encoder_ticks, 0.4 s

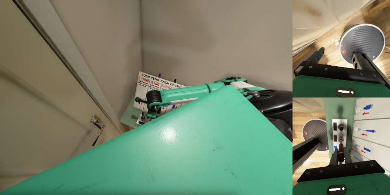R joints 29 47 -73 123 -140 87 -161, 346 -185 964, 0 -1 -100, 79 -61 1, 17. L joints -36 24 -19 95 8 -53 25, 130 289 706, 0 0 -100, 0 -100 0, 110. Torso joints 901. Base. Head -26 60. Camera 112 -29 1675, 45 -22 -87, -43 -90 0
2375,2580,1222,3448,457,3033,215,17,1640,2321,1826,3125,2142,1445,2331,110,901,0,0,2048,1755,2733

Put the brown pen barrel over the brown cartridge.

2388,2580,1193,3430,454,3008,221,0,1641,2321,1826,3124,2142,1446,2331,110,902,0,0,2048,1755,2732
